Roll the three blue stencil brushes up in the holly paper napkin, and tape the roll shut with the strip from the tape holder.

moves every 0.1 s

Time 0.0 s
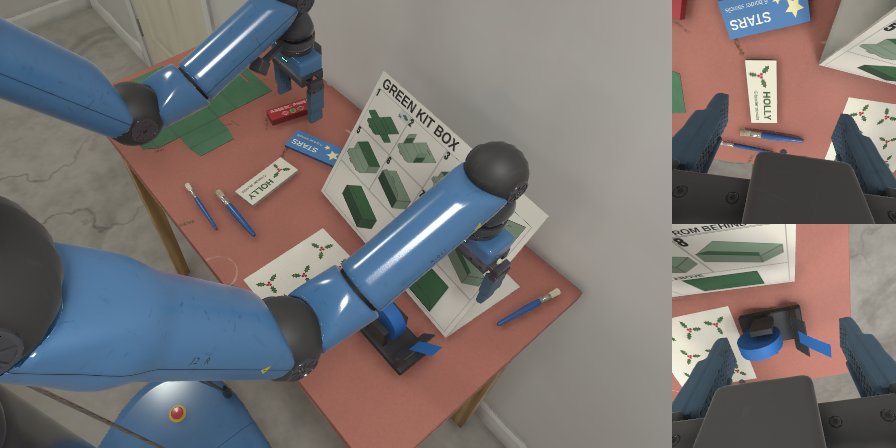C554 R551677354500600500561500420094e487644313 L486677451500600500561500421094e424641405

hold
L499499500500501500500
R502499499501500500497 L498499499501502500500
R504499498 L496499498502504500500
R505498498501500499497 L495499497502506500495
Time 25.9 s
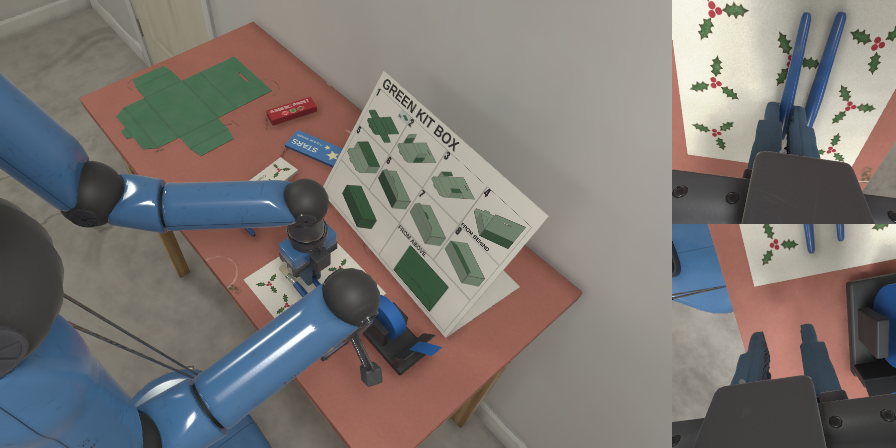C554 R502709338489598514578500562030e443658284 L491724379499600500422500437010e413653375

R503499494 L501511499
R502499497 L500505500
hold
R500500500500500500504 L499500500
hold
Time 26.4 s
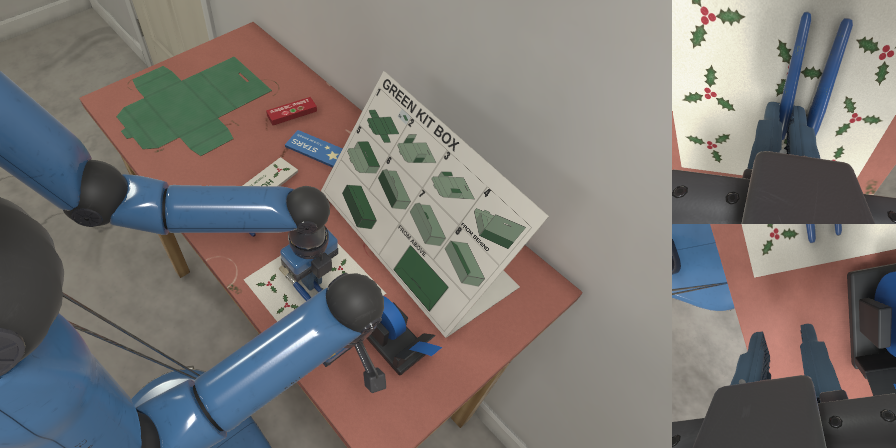C554 R503708336489598514578500562030e443658284 L492727379500600500422500437010e413652375

hold
R500499500500500500497
hold
hold
hold
L500501500
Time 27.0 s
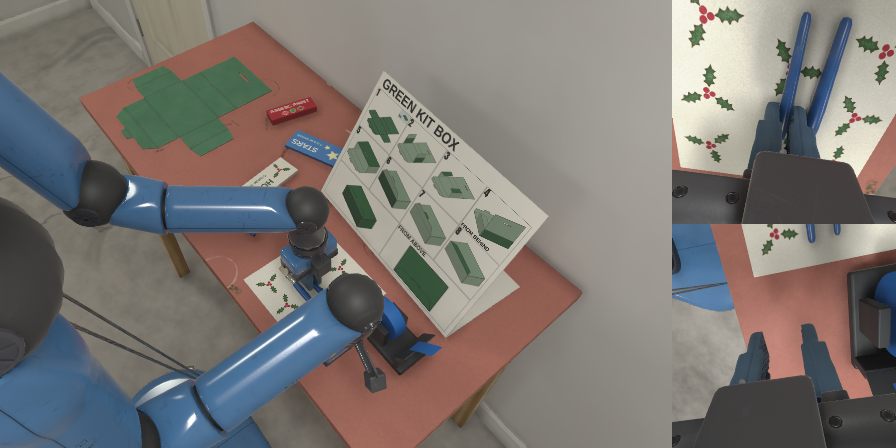C554 R503708336489598514578500562031e443658284 L492727379500600500422500437010e413652375

L500502500
L501502500
L501501500500500500505
hold
L500500500500500500507
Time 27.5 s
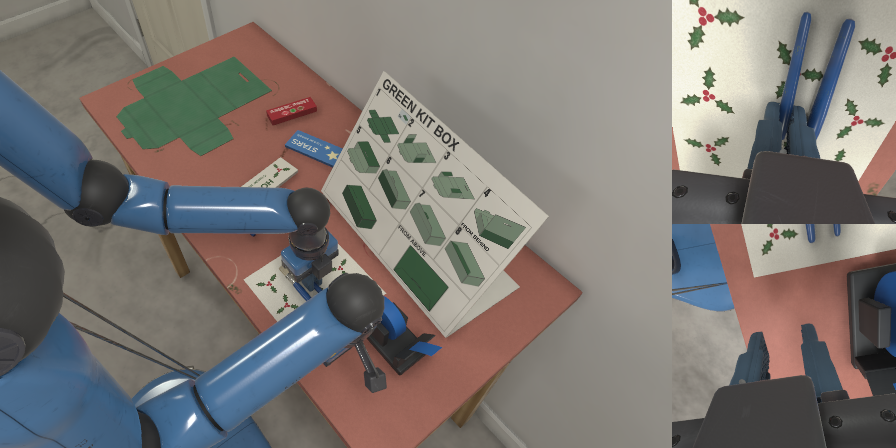C554 R503708336489598514578500562031e443658284 L492728379500600500422500437010e414652375

hold
hold
hold
hold
hold
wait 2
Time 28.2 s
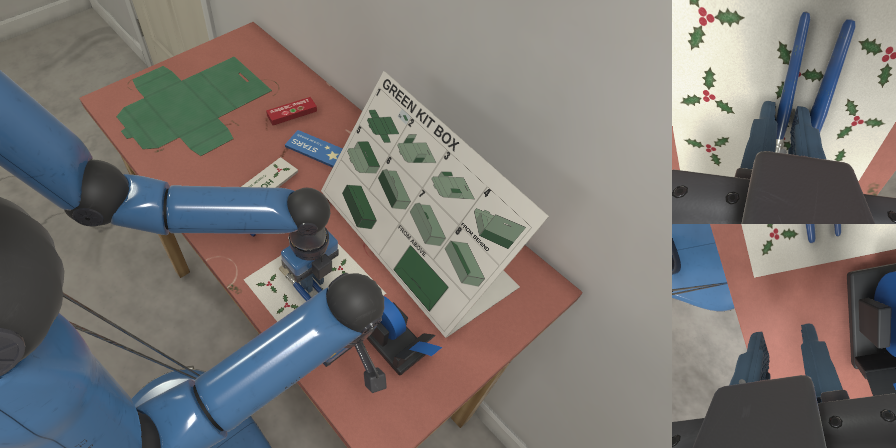C554 R503708336489598514578500562031e443658284 L492728379500600500422500437017e414652375

L499496500
L499490500
L498485503
L496482506500500500503
L491484511
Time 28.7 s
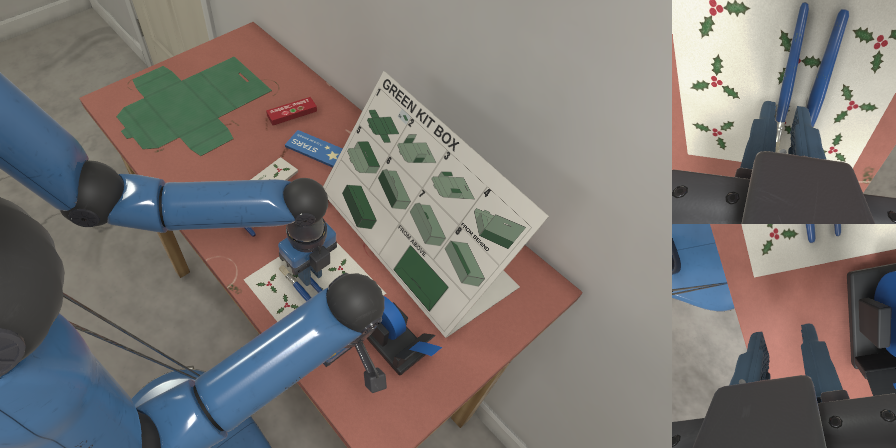C554 R503708336489598514578500562031e443658284 L491722380500600500422500437017e411653375

L487489515500501500506
L482492519
L478493523500501500504
L474495526
L472497526500501501503
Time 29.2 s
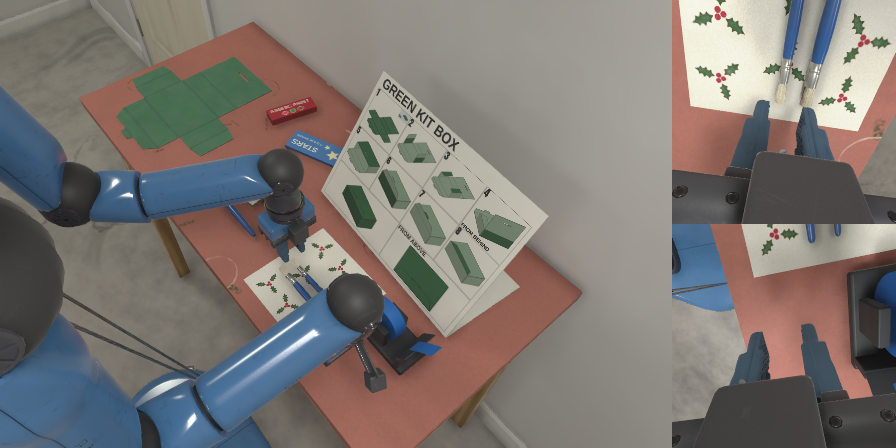C554 R503708336489598514578500562031e443658284 L480717392501600500421500438027e401656377

L471497526
L472497526
L472499526
L471501527
L471502527
